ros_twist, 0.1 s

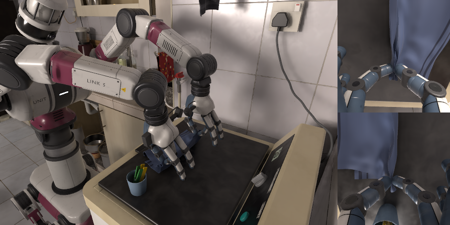R 673 26 55, -1 17 -99, 100 0 -1, 0, tips 0 -13 146, 23 77 145, 0 4 148, -23 77 145. L 674 213 52, -2 0 -100, -100 0 2, 0, tips 0 10 144, 23 -77 145, 0 -8 146, -23 -78 145. Camera 988 -352 459, -55 70 -46, 80 60 -3

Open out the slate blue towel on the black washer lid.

right_twist: {linear: {x: -0.100, y: -0.003, z: 0.106}, angular: {x: 0.00, y: 0.03, z: 0.00}}
right_gripper: {position: 0.000}
right_thumb: {thumb_x: 0.000, thumb_y: 0.000, thumb_z: 0.000}
right_index: {index_x: 0.000, index_y: 0.000, index_z: 0.000}
right_middle: {middle_x: 0.000, middle_y: 0.000, middle_z: 0.000}
right_ring: {ring_x: 0.000, ring_y: 0.000, ring_z: 0.000}
left_twist: {linear: {x: -0.095, y: -0.004, z: 0.090}, angular: {x: -0.05, y: 0.21, z: 0.00}}
left_gripper: {position: 0.000}
left_thumb: {thumb_x: 0.000, thumb_y: 0.000, thumb_z: 0.000}
left_index: {index_x: 0.000, index_y: 0.000, index_z: 0.000}
left_middle: {middle_x: 0.000, middle_y: 0.000, middle_z: 0.000}
left_ring: {ring_x: 0.000, ring_y: 0.000, ring_z: 0.000}
